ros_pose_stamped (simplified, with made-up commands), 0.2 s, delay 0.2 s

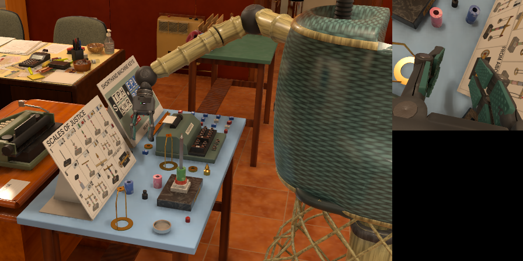R 750 -171 131, -21 56 -80, 93 35 0, 50. Base. Camera -141 1404 997, 35 -83 -42, -92 -40 3
pose: {position: {x: 0.7499, y: -0.1711, z: 0.1307}, orientation: {x: -0.538, y: -0.780, z: -0.181, w: 0.262}}
gripper: {position: 0.0503}
base: {forward: 0.0000, left: 0.0000, turn_left: 0.000}

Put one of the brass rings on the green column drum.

pose: {position: {x: 0.7953, y: -0.2556, z: 0.1012}, orientation: {x: -0.540, y: -0.780, z: -0.181, w: 0.259}}
